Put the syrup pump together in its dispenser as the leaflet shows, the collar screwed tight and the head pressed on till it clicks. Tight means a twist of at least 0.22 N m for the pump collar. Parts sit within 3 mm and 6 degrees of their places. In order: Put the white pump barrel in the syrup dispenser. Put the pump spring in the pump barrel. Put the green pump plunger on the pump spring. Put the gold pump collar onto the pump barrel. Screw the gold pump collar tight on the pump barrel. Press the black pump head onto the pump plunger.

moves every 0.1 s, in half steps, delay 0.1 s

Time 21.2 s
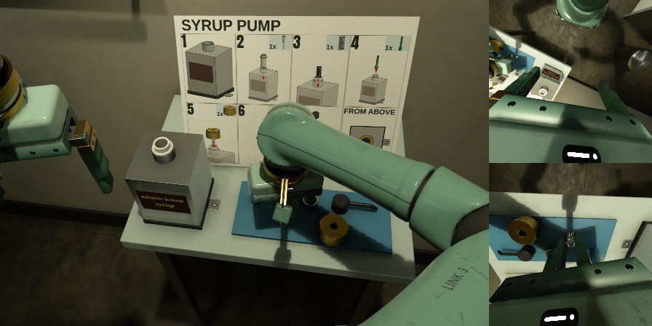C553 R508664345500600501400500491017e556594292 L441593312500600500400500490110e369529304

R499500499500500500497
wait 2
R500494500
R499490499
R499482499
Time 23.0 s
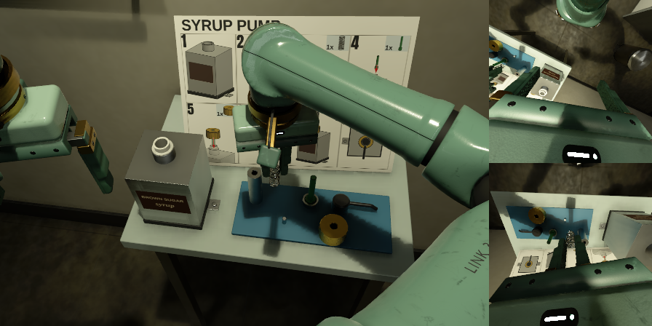C553 R501629346500600501400500491017e556580298 L441593312500600500400500490110e369529304

R448452515
R442458515
R439462515
R439466515
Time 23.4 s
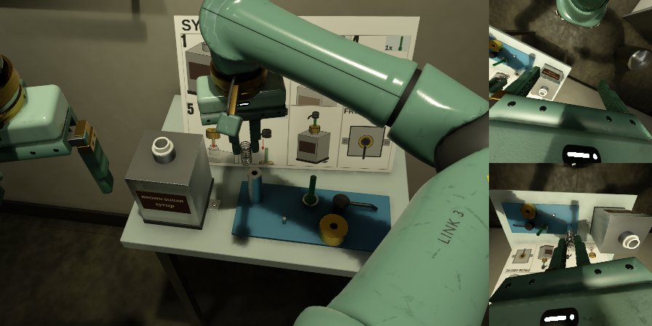C553 R489620350500600501400500491017e547575307 L441593312500600500400500490110e369529304

R438468516
R439472518
R436476518e446488533
R432482519e437496533
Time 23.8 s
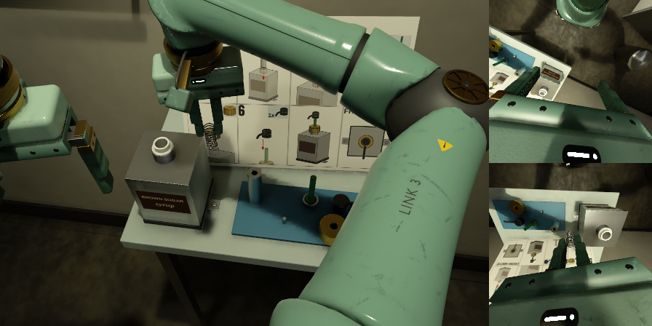C553 R476614354501600500400501491017e536571315 L441593312500600500400500490110e369529304

R432488519
R438492516
R446498514
R455510511
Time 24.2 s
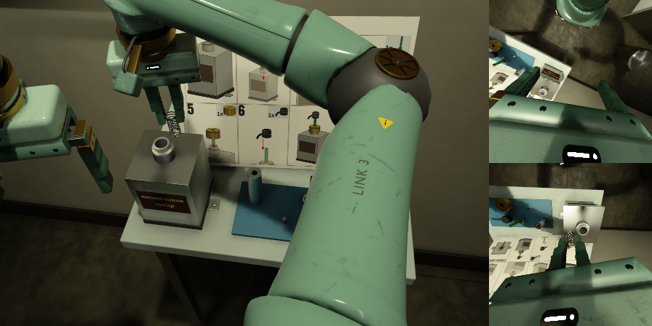C553 R462613358501600500400501491017e523570321 L441592312500600500400500490110e369529304

R466520508
R479524504
R490522501
R499518499
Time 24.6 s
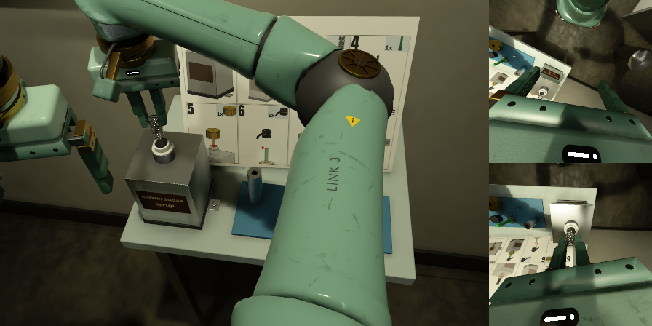C553 R457618359500600500400500491017e519573322 L441593312500600500400500490110e369529304

R501512499
R501506499
hold
hold
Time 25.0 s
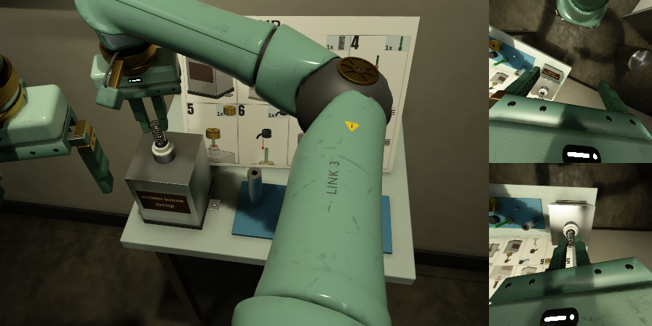C553 R457619359500600501400500491017e519574322 L441592312500600500400500490110e369529304

R500500500
R500504500
R500506497
R500508497
R501508499
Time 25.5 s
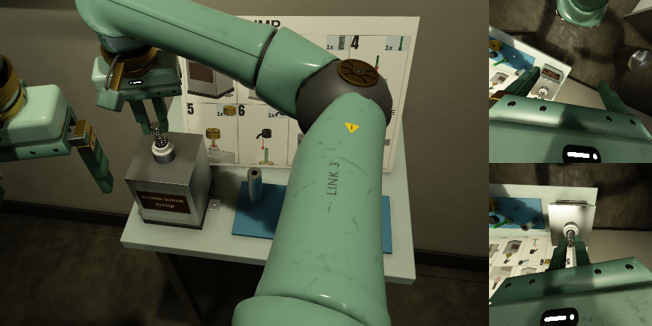C553 R457621359500600501400500491017e519575322 L441593312500600500400500490110e369529304

R500508500
R499510499
R499512499
R499514499
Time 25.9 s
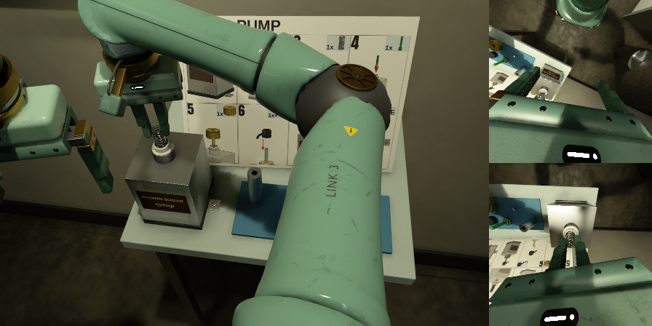C553 R457623359500600501400500491017e519576322 L441593312500600500400500490110e369529304

R499514499
R499514499
R500512500
R500510500
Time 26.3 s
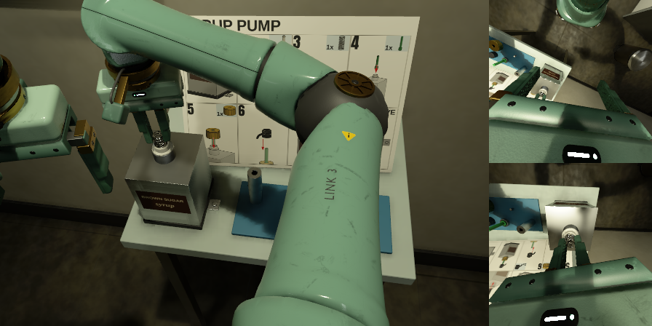C553 R457626359500600501400500491017e519578321 L441593312500600500400500490110e369529304

R501510499
R501508499
R501504499
R499502499
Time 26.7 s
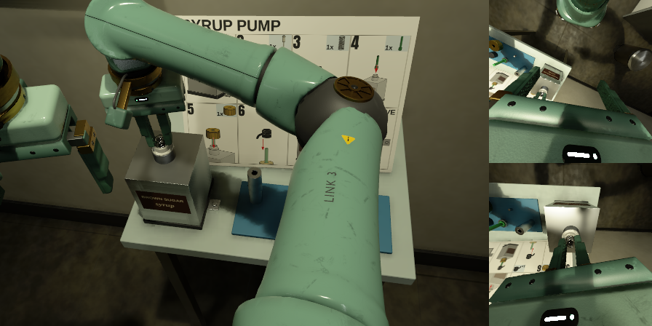C553 R457628359500600501400500491017e519580321 L441592312500600500400500490110e369529304

R499500499
hold
hold
R501498499500500500515
hold
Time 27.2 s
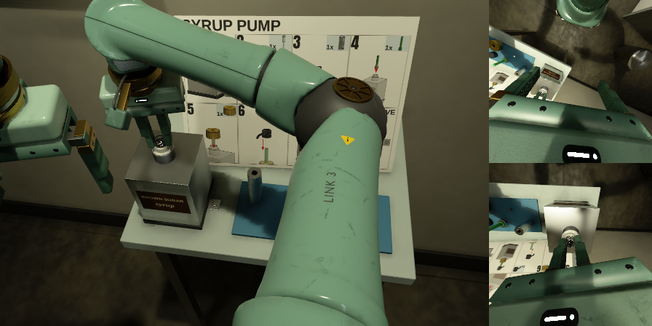C553 R457628359500600501400500491018e519580321 L441593312500600500400500490110e369529304

hold
hold
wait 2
R499494499
R500486500
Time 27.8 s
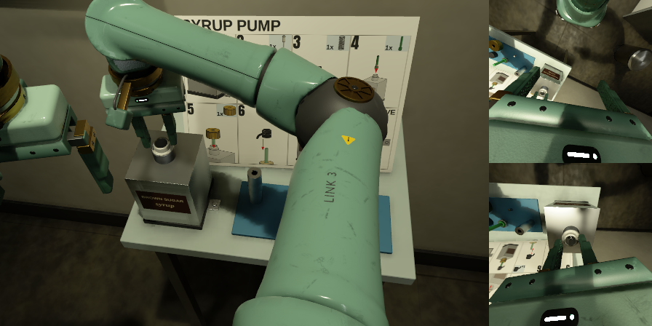C553 R457628359500600501400500491032e519579321 L441593312500600500400500490110e369529304

R506474500e506490500
R516468499e513488499
R533478496
R552490496
